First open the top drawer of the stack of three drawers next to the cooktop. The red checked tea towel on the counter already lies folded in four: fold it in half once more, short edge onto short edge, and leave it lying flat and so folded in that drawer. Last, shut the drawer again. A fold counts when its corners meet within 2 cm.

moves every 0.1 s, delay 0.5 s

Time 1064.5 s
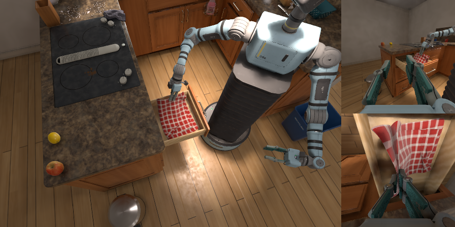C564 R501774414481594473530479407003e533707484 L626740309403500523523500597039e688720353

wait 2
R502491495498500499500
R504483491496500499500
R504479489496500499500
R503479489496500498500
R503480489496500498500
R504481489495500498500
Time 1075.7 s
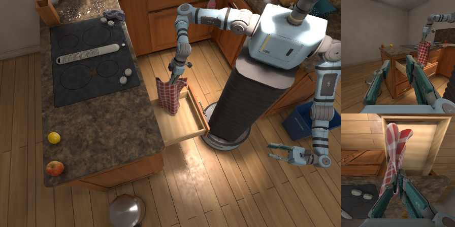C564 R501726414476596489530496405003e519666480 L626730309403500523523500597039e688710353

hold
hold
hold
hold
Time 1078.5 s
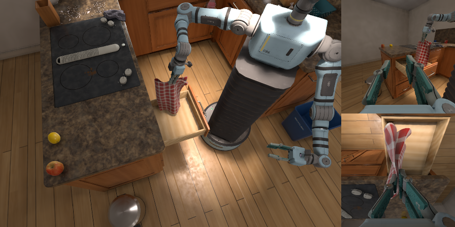C564 R501725414476596489530496405003e519666480 L626730309403500523523500597039e688710353

hold
hold
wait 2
R502504494498500499500
R504507488497500499500
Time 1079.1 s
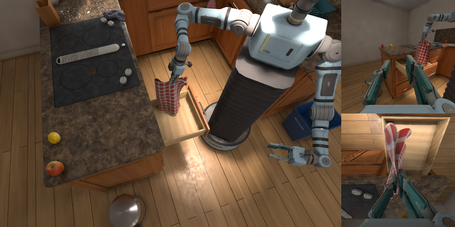C564 R501725414476596489530496405003e519666480 L626730309403500523523500597039e688710353

R505509485496501499500
R505510485496501499500
R505510485496500499500
R506509485496500500500
R506509486497500500500
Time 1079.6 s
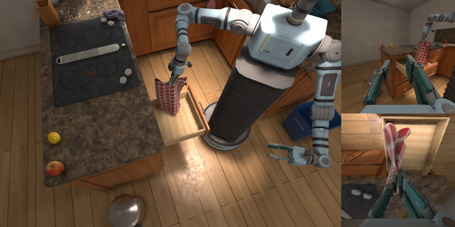C564 R501726413477597488531495405003e520669480 L626730309403500523523500597039e688710353

R506509486497500500500
R505509486497500500500
R505510486497500499500
R505510486497500499500
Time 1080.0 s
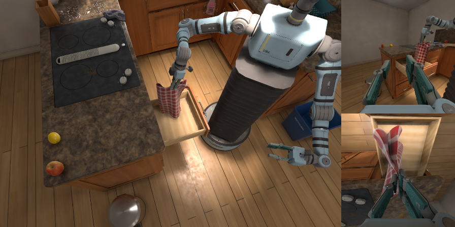C564 R503730407479596482530489405003e523686475 L626730309403500523523500597039e688710353

R505510485497500500500
R505510485497500500500
R505511486
R505511487498500500500
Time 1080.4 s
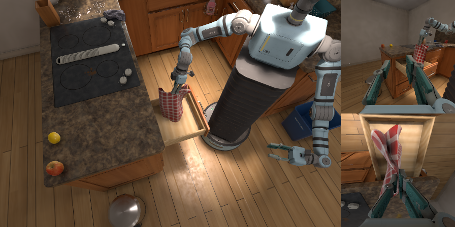C564 R506734400480595478530484406003e528699468 L626730309403500523523500597039e688710353

R504511487
R504511487498500500500
R505511487
R505511487498500500500
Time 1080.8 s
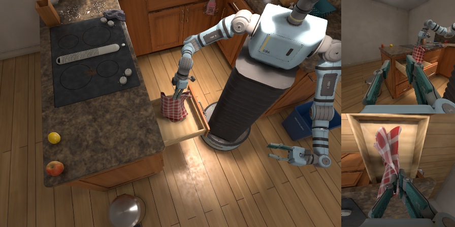C564 R507738394481595475530481406003e532705463 L626730309403500523523500597039e688710353

R504511488
R502507492
hold
hold
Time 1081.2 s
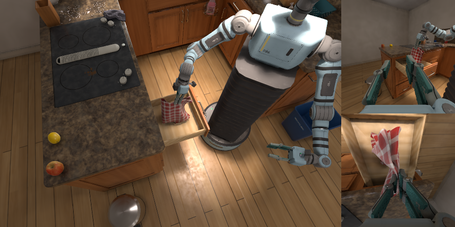C564 R509744389482595473529479407003e537711457 L626730309403500523523500597039e688710353

hold
hold
hold
hold
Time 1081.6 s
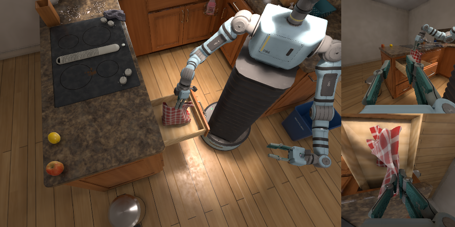C564 R511748384482594472529478407003e541715452 L626730309403500523523500597039e688710353

hold
hold
hold
R500498500 L500498500
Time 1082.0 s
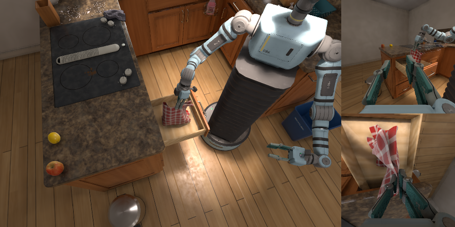C564 R511748384482594471529477407003e541715452 L626730309403500523523500597039e688710353

R500492500e499492500 L500492500e500493501
R501484500e500484501 L501485500e500485500
R501481500e501480501 L501481501e500479500
R501486501e501484501 L500486501e499483500
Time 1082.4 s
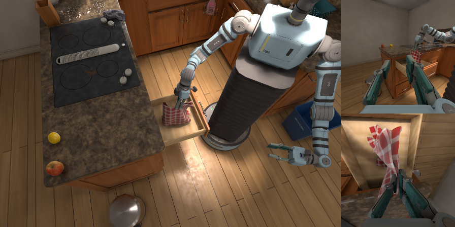C564 R511748384482594471529477407003e541715452 L626730309403500523523500597039e688710353

R500493501e500491501 L500493501e499491500
hold
hold
hold
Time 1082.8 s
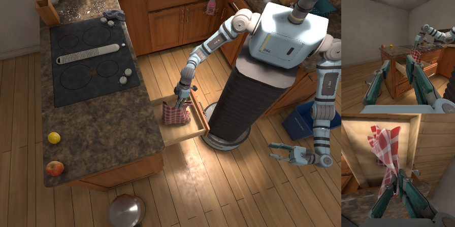C564 R511744384482594471529477407003e541712452 L626726309403500523523500597039e689707353

hold
hold
hold
hold
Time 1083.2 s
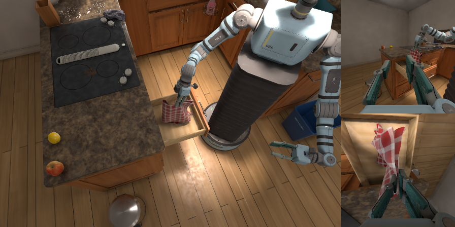C564 R511741384482594471529477407003e541708452 L626723309403500523523500597039e688703353

hold
hold
hold
hold
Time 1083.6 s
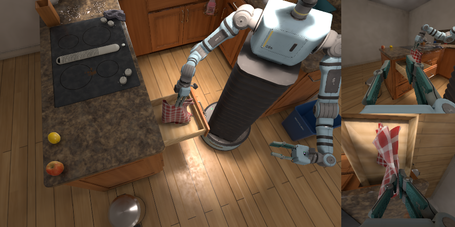C564 R511741384482594471529477407003e541708452 L626723309403500523523500597039e688703353

hold
hold
hold
R500498501
R498493506
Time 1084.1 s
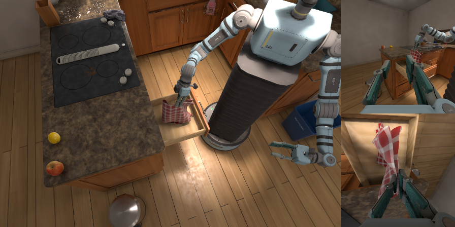C564 R511741384482594471529477407003e541708452 L626723309403500523523500597039e688703353

R496488512499500499500
R494486517
R494485518
R494486518
R494486517
R494488518
R494489519501499500500
